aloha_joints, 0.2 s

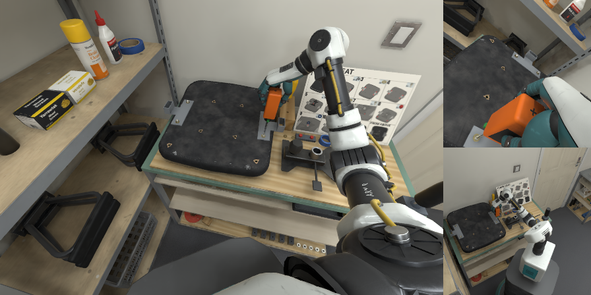R joints 40 43 94 75 -103 -38, 507 -374 274, 2 1 -100, 57 82 3, 36, tips 15 20 124, 25 70 126, 7 71 125, -10 43 55, -22 42 51. Torso joints 381. Base. Head -20 50. Camera 73 -31 677, 59 -22 -78, -34 -94 0
[0.703, 0.755, 1.637, 1.312, -1.805, -0.659, 0.37, 0.015, 0.020, 0.124, 0.025, 0.070, 0.126, 0.007, 0.071, 0.125, -0.010, 0.043, 0.055, -0.022, 0.042, 0.051, 0.381, 0.000, 0.000, 0.000, -0.348, 0.873]

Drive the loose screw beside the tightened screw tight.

[0.702, 0.755, 1.637, 1.312, -1.804, -0.660, 0.22, 0.019, 0.054, 0.112, 0.022, 0.053, 0.121, 0.005, 0.053, 0.118, -0.011, 0.042, 0.056, -0.022, 0.042, 0.051, 0.381, 0.000, 0.000, 0.000, -0.347, 0.873]
